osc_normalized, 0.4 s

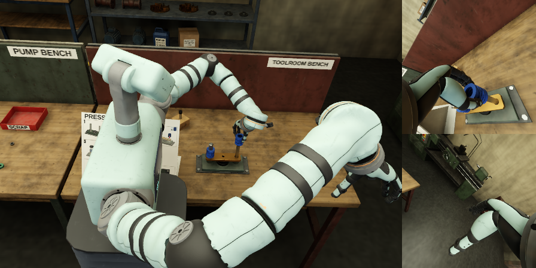R 507 -241 616, 0 0 -100, 100 0 0, 81, tips 13 -10 103, 18 89 104, 3 90 105. L 384 389 184, -1 0 -100, 42 -91 0, 31, tips 13 -13 104, 19 -57 106, 4 -58 105. Base. Camera 176 -603 1083, 3 74 -67, 100 0 4

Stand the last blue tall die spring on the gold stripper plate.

[0.000, 0.000, 0.000, 0.000, 0.000, 0.000, -1.00, 0.000, 0.000, 0.000, 0.000, 0.000, 0.000, 0.000, 0.000, 0.000, 0.003, 0.002, -0.073, 0.000, 0.000, 0.000, 0.59, 0.000, 0.000, 0.000, 0.000, 0.000, 0.000, 0.000, 0.000, 0.000, 0.000, 0.000, 0.000]
